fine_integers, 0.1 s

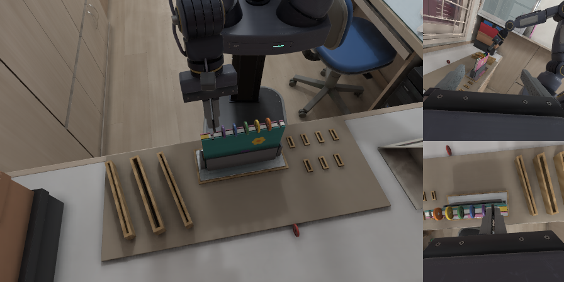R 551 -142 217, 31 7 -95, 21 -98 0, 4. L 294 340 339, 48 -88 -7, -83 -47 31, 110. Camera 887 -114 684, -52 -5 -85, -3 100 -4
55147,-14199,21662,-30458,-3238,-5016,361,29388,34024,33869,16900,-6757,13045,11000

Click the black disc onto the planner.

55235,-14724,20386,-30493,-3239,-5043,0,29393,34033,33862,16899,-6767,13053,11000
